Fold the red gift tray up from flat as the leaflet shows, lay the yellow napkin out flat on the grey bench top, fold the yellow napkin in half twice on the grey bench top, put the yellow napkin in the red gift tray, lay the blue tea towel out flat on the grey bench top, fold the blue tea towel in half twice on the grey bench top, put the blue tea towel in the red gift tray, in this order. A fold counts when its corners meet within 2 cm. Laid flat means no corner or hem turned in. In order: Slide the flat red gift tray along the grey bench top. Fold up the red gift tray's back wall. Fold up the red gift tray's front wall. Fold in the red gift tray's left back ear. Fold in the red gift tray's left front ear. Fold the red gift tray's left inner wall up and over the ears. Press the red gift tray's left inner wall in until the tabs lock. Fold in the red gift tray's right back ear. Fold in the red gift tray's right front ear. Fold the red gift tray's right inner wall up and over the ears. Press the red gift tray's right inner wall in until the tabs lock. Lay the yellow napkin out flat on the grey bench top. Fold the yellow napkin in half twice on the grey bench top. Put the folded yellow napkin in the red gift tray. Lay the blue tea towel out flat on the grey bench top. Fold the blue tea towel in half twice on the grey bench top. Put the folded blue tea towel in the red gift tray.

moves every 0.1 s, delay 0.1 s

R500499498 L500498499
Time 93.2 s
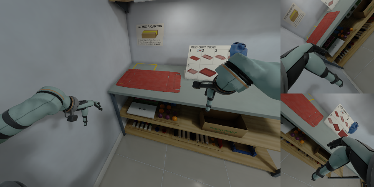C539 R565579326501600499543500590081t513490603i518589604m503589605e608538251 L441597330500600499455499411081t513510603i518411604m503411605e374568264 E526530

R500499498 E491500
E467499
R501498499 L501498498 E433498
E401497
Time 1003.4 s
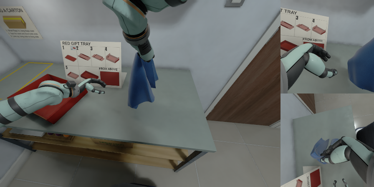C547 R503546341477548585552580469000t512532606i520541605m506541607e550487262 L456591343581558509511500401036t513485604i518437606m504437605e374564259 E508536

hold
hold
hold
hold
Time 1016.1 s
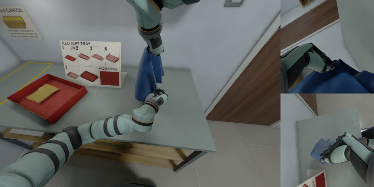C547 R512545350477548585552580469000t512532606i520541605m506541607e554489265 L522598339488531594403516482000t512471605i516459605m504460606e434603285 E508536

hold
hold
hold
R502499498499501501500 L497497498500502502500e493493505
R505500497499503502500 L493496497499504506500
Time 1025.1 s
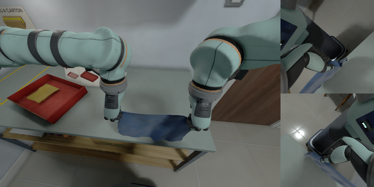C547 R540576286503593537488537408000t512532606i520540605m505541607e593493258 L481577294506592538514462591000t513471605i516458605m504460605e415524298 E508536

R500502478493500501500 L500501477493500501500
R499502479493499501500 L500501478493500501500
R499501482494500501500 L499500482494500501500
R500500487495500500500 L499500487495500501500
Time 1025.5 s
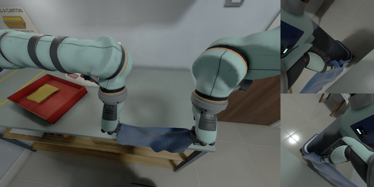C547 R540578277502596527487527405000t512532606i520540605m505541607e595494258 L481578284504596528515472595000t513471605i516458605m504460605e415524298 E508536

R500499493497500500500
L500499498
R500499499
hold
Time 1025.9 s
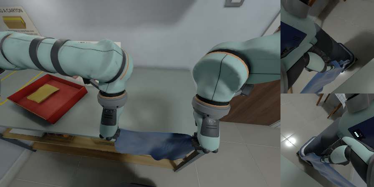C547 R540578274502597524487524404000t512532606i520540605m505541607e595494258 L481578282503597525515475596000t513471605i516458605m504460605e416525298 E508536

hold
hold
hold
R499499500
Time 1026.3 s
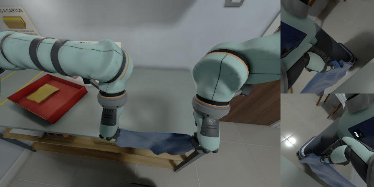C547 R540578274502597524487524404000t512532606i520540605m505541607e595494258 L481578282503597525515475596000t513471605i516458605m504460605e416525298 E508536

hold
R500499499
hold
hold
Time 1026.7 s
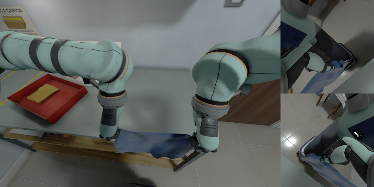C547 R540578274502597524487524404000t512532606i520540605m505541607e595495259 L481578282503597525515475596000t513471605i516458605m504460605e416525298 E508536

hold
hold
hold
hold
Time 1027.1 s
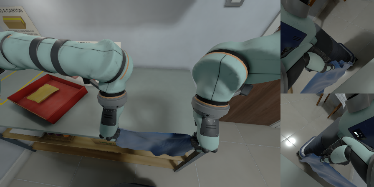C547 R540578274502597524487524404000t512532606i520540605m505541607e595495258 L481578282503597525515475596000t513471605i516458605m504460605e416525298 E508536

hold
hold
hold
hold
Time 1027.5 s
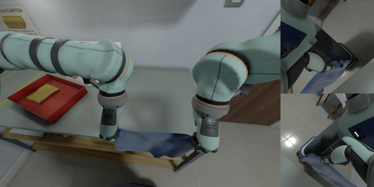C547 R540578274502597524487524404000t512532606i520540605m505541607e595495258 L481578282503597525515475596000t513471605i516458605m504460605e416525298 E508536

R500511500499500500500 L500511500499500500500
R501524501 L501523501498500500500
R501528502499500500500 L500528503
R500527501499500501500e493512516 L500528503499500500500
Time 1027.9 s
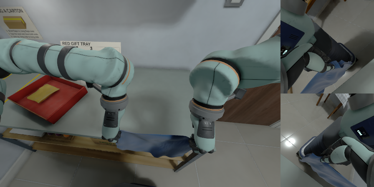C547 R540585275502597523487523403000t512532606i520540605m505541607e593499264 L481585282503597523515477596000t513471605i516458605m504460605e416531301 E508536

R499528501 L500528502
R500528501500500500500 L500527502
R501528501499500500500 L500528501500500500500
R501528502 L500528502499500500500e501519503
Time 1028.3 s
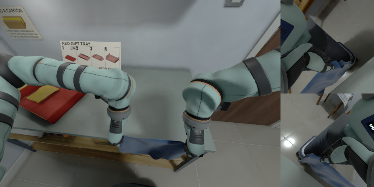C547 R540599276501598521487521403000t512532606i520540605m505541607e590505271 L481598284503598522515478596000t513471605i516458605m504460605e417541303 E508536

R501525506 L501525506
R502522510500500500500 L502522510
R502521512 L502520511500500500500
R502521512500500501500 L502520511
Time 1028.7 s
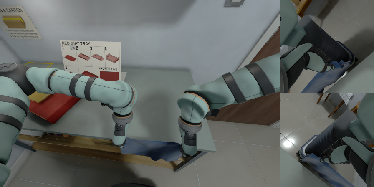C547 R541610279502598520487520403000t512532606i520540605m505541607e588512277 L482610287503598520515479597000t513471605i516458605m504460605e418548303 E508536

R502521512500500501500 L501520512
R502520513500500500500 L501519513500500500500
R503515517 L502514517499500500500
R504509522500500500500 L503510521
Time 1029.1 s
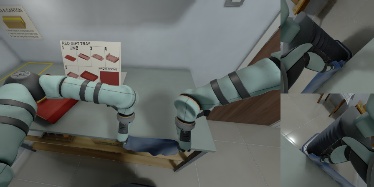C547 R542620286501598519487519403000t512532606i520540605m505541607e586520281 L482619293502598519515481597000t513471605i516458605m504460605e420554304 E508536

R504507524499500500500 L504509524
R503507524 L504508525500500499500
R503507525 L504507525
R503507525500500500500 L504506525500500500500
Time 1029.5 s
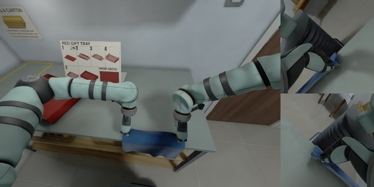C547 R543624297501598517487517402000t512532606i520540605m505541607e585526284 L484624304503598518515482597000t513471605i516458605m504460605e423557305 E508536

R503504524 L503504524
R503502522 L502501523
R503501522 L503499522
R503501522 L504499522
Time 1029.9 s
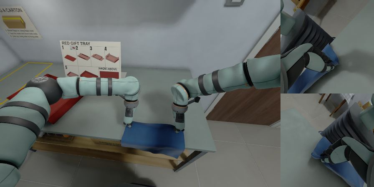C547 R545626308501599517487517402000t512532606i520540605m505541607e582531286 L485626315503598517515483597000t513471605i516458605m504460605e428559305 E508536

R503501522502500500500 L504499521
R503500523 L504500522502500500500
R503500522 L504500522
R503500521 L503500522
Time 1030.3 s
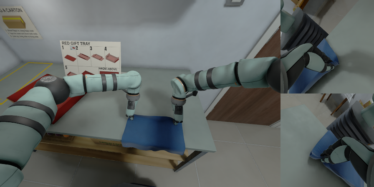C547 R546627318501598518487518402000t512532606i520540605m505541607e579535288 L487626326503598518515482597000t513471605i516458605m504460605e434560306 E508536

R502500521 L502500522
R502501522 L502501522
R503501522 L503501522
R503501522 L503501522
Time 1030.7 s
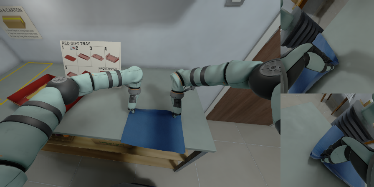C547 R547628328501598518487518402000t512532606i520540605m505541607e573541290 L488627336503598518515482597000t513471605i516458605m504460605e442561307 E508536

R503501522 L504500522502500500500
R504500520502500500500 L504500521
R503499516 L503500517502500500500
R502500512502500499500 L502500513
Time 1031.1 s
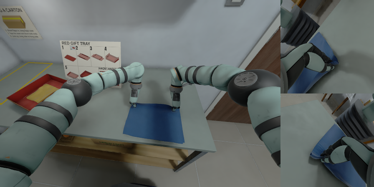C547 R549629337500598518487518403000t512532606i520540605m505541607e568547291 L490628345503598519515481597000t513471605i516458605m504460605e451563306 E508536

R502500511 L502500511503501500500
R502499510 L501499509
R501499505502500500500 L500499504501500500500
R500499499 L499499500
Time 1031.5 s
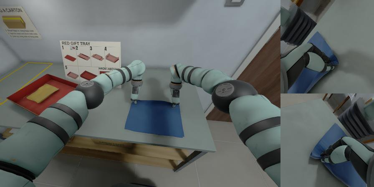C547 R550629344501598520487520403000t512532606i520540605m505541607e560556291 L491629351503598521515479597000t513471605i516458605m504460605e462564304 E508536

hold
hold
hold
hold
R500499498501500500500t502522492i497491496m499493496 L499499498502500500500t502481493i500511495m500503497
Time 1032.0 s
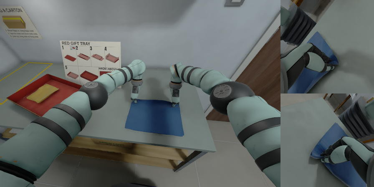C547 R550629344501598521487521403000t512532606i520540605m505541607e561555291 L491629352503598521515479597000t513471605i516458605m504460605e463564304 E508536

R500498498502500499500t501505497i498503500m498505499 L499498498503500500500t500495497i502497500m499491500
R500498498503500499500t501487499i499519501m499519499 L499498499503500499500t500511499i502482501m499480501
R500497499503500500500t501480499i499525500m498523499 L500498499503500499500t500518499i502478500m500478500
R501497499503500500500t501477499i499521499 L499498499503500499500t500520500i500479499
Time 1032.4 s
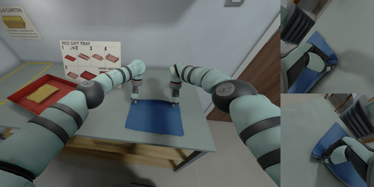C547 R550629345502597524487524404009t513528605i518549606m504551606e563553291 L491629352504597525515475596012t513473604i518450606m503448606e459563305 E508536

R500497499504500500500t500487499i499513499m499512499 L499497499503500499500t500511500i500487499m500489499
R500496501505500499500i500505500 L500496501505500499500i500494500m500494500
R501496502507500499500 L501496503507500499500i500497500
R501496503508500499500t500501500m500501500 L500496504508500499500
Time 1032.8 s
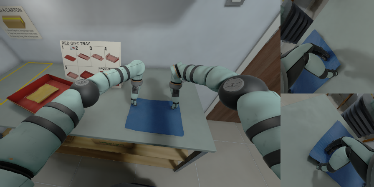C547 R550629346503596529487529405042t513511604i517566605m503566605e565550291 L491628354505595530515470594042t513488604i518433605m503434605e455563306 E508536

R502496504507500499500t500501500 L500496504508500499500
R502496504507500499500 L500497504507500499500i500501500
R501496504508500499500 L501497504507500499500
R501497504506500500500 L501497505506500499500
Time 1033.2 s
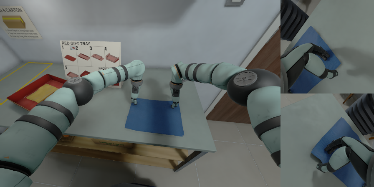C547 R551627349504591541488541410043t513512604i518567606m503567605e569544291 L492627357506591542514458590043t513488604i518433605m503433605e449561307 E508536

R501497505504500500500 L501497506504500499500
R501498506503500500500 L501497506503500499500
R502498507503500499500 L501497506503500500500
R501498507503500499500 L501498507503500500500
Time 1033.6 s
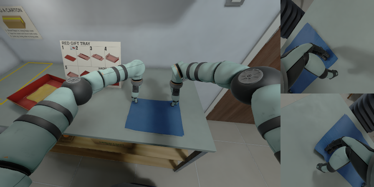C547 R551627353505588547488547412043t513512604i518567606m503567605e568545291 L492627360507588547514452587043t513488604i518433605m503433605e451561307 E508536

R501497505503500500500 L500497506503500499500
R500497502502500500500 L500497502
L500498499501500500500
hold
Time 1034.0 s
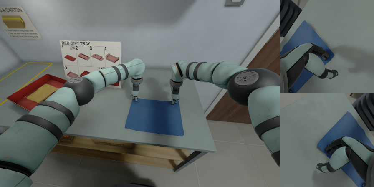C547 R551626355505587549489550414043t513512604i518567606m503567605e568546291 L493626363508586550514450585043t513488604i518433605m503433605e452561306 E508536

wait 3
L499498498
R500498497
L499498497
hold
hold
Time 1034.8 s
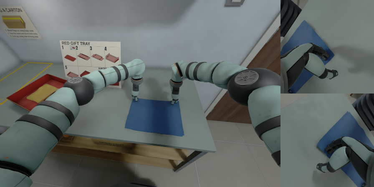C547 R551626355505587549489550414043t513512604i518567606m503567605e568545291 L493627363508586550514449585043t513488604i518433605m503433605e451561306 E508536

hold
R502490495499500500500t500497500i500503500m500503500 L497491494499500500500t500503500i500497500m500497500
R504481493 L494484489
R502479492497503502500 L493481484498498500500
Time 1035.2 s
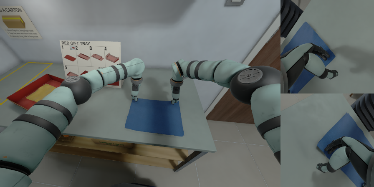C547 R552624354505587549489549414045t513511604i518568606m503568605e568544290 L492624361507587549514450586045t513489604i518432605m503432605e449560306 E508536

R499481492496506503500 L493481480496496499500
R497488493496509504500 L496486479494492498500
R494494495496512505500 L500492480494488497500
R493497496496514506500 L503496480494486496500
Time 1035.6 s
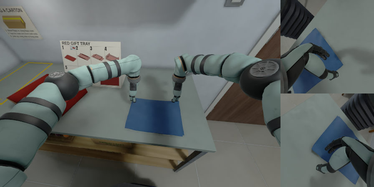C547 R551618352506590543474543413048t513509604i518570606m503570605e571540290 L490618352504589544502455590048t513491604i518431605m503430605e439555307 E508536

R493497496496514505500 L505498479493486495500
R492497496497513505500 L505498479493486496500
R492497496497513506500 L505497479494486496500
R493498495496514506500 L504497480494486496500
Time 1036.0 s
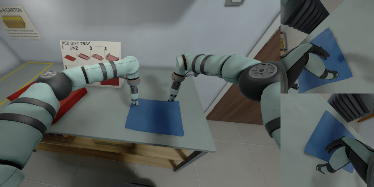C547 R547617351507593536453535419048t513509604i518570606m503570605e572542290 L492618343502593537480464591048t513491604i518431605m503430605e433555307 E508536

R493498495496514506500 L504498480494486496500
R493498496497513506500 L504498480494486495500
R493497496497513505500 L504498479494487495500
R492497496497514505500 L504498479494487496500
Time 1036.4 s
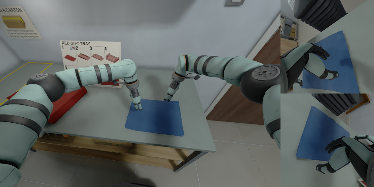C547 R544617349506595530434526429048t513509604i518570606m503570605e574543290 L494617334501596529459474588048t513491604i518431605m503430605e427556305 E508536

R492497496497514506500 L504498480494486496500
R493497496496513506500 L505497481494486496500
R494499496496513506500 L505497482495486496500
R493500497497514505500 L506499483495486496500
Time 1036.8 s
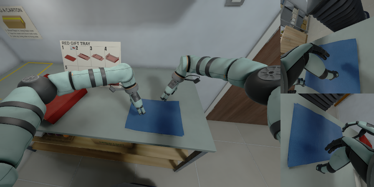C547 R540617348503597523419516443048t513509604i518570606m503570605e577544289 L496617326501598521440483578048t513491604i518431605m503430605e421557304 E508536

R491499497497514504500 L508500484495486497500e494501498
R491500498496514503500 L510500486495486498500
R491501500496514503500 L512500488496486498500
R490502500497514502500 L514501489496486499500
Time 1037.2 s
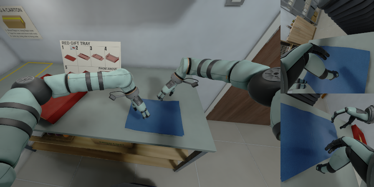C547 R536618348503599517408509462048t513509604i518570606m503570605e579544289 L501617319500599515424491564048t513491604i518431605m503430605e419557303 E508536

R490503500497514502500 L514502489496485499500
R490502500496514502500 L514502488497485499500
R490502500496514502500 L514503488497486499500
R490502500497514502500 L513503488496486499500
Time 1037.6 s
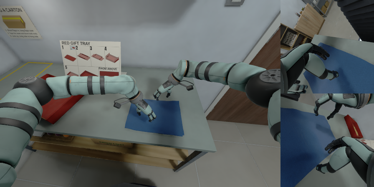C547 R532619348503599511402505480048t513509604i518570606m503570605e578545289 L506619315499600510412494548048t513491604i518431605m503430605e420557303 E508536

R490501500497515503500 L513503489496485498500
R491501499497515503500 L514503489497485498500
R491503499496514502500e494502501 L514504489497486499500
R491508500497512502500 L513508491497488499500
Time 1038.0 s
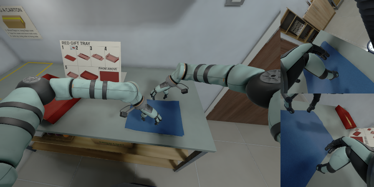C547 R528621348501600505400501502048t513509604i518570606m503570605e579546289 L513621310499600504404498527048t513491604i518431605m503430605e422557304 E508536

R491512500498509501500 L512513492498490499500
R493516499499505501500 L508517495499494500500e510509502
R496515499 L504517498
R498509499 L502510498
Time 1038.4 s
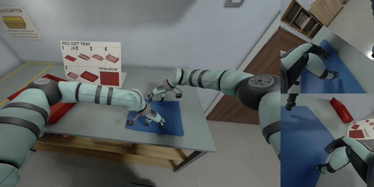C547 R524628349500600501401500513048t513509604i518570606m503570605e576549290 L517628308499600500401499515048t513491604i518431605m503430605e426560305 E508536

hold
hold
L500498499
R500499498
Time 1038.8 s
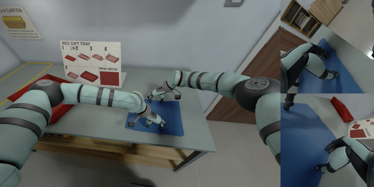C547 R524629349500600502401500513048t513509604i518570606m503570605e575551290 L517630308499600501401499515048t513491604i518431605m503430605e426561305 E508536

R500502499 L500501499
R501505499 L499504498500500499500
hold
hold
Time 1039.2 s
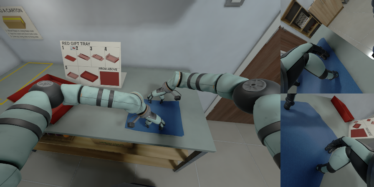C547 R524631349500600502401500513048t513509604i518570606m503570605e575553290 L517631308500600500401500515048t512491604i518430605m503430605e426562304 E508536

L500500499
hold
R499499499
R499500499 L500501499
R500501498
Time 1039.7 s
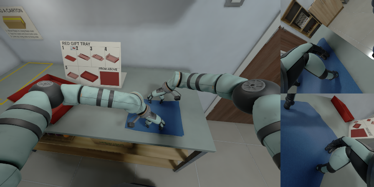C547 R524631349500600502401500513048t513509604i518570605m503570605e574553290 L517631308500600501401500515048t513491604i518431605m503430605e426562305 E508536

R500502498
L500502499
Rt500499501 Li500499500
hold
Rm501500501
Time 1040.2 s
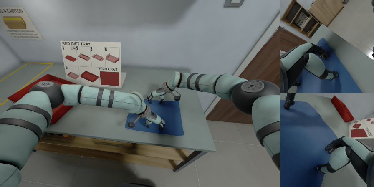C547 R524631350500600502401499513049t513509605i518570605m503570605e574553290 L518631308500600501401500515048t512491604i518431605m503430605e426563305 E508536

Li500499501
Lt501500501
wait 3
Rt500501500i500498500m500497500 Lt500498500i500501500m500503500
Rt500503500i500495500m500495500 L499502499t500497499i500503499m500505500
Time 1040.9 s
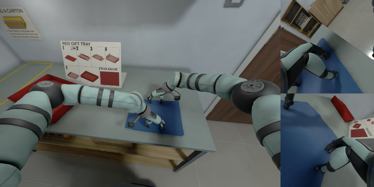C547 R524631350500600502401500513049t513509605i518570605m504570605e574553291 L518631308500600501401500515048t513491605i518431606m503430605e426563305 E508536

R501502499500500499500
Rt500504500i500495500m500495500 L500501499t500496500i500504500m500505500
Ri500495500m500495500 L500501499t500495500i500505500m500505500
Rt500504500i500495500m500495500 L500502499i500505500m500505500
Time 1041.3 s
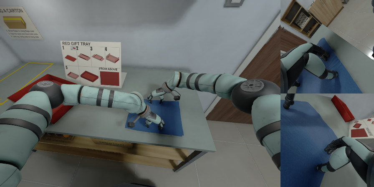C547 R524631350501600502401500513042t513510605i518565606m504564605e574553291 L517631308500600501401500515042t512489604i518434606m504437605e426563305 E508536

Rt500504500i500494500m500495500 Lt500495500i500505500m500505500
R501502498t500504500i500494500m500495500 Li500505500m500505500
Rt500505500i500494500m500495500 Lt501495500i500505500m500505500
Rt500505500i500494500m500495500 Lt501495500i500506500m500505500
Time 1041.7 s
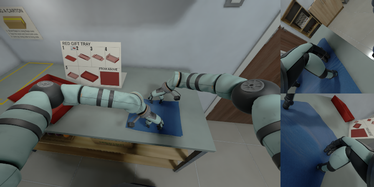C547 R524631350501600502401500513035t512512605i518561606m504559605e574553291 L517631308500600501401500515035t512488605i518438606m504443605e426563305 E508536

Rt500506500i500493500m500495500 L500502499t501495500i500506500m500505500
Rt500507500i500493500m500495500 Lt500494500i500506500m500505500
Rt500507500i500492500m500495500 L500502499i500507500m500505500
R501502499t500507499i500492499m500495500 Lt500494500i500507500m500505500
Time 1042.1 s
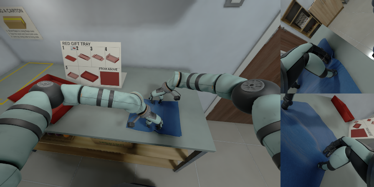C547 R524631350500600502401500513024t512518605i518555606m504553605e574553291 L518631308500600501401500515027t512485605i518442606m504448605e426563305 E508536

Rt500508499i500491499m500495500 Lt501494500i500508500m500505500
Rt500507499i500492499m500495500 Lt501493500i500508499m500505500
Ri500493500m500495500 Lt501493500i500509499m500505500
Rt500505500i500494500m500495500 L499502499t500493500i500503499m500505500
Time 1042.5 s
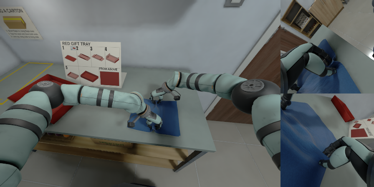C547 R524631350500600502401500513010t513524604i518548606m504547606e574553291 L518630308500600501401500515016t513481605i518449606m504454605e426563305 E508536

Rt500505500i500493499m500495500 Lt500492499m500505500
Rt500505500i500492498m500494500 Lt500491499m500506499
Rt500506500m500494500 Lt500491499m500506499
Rt500507499m500497499
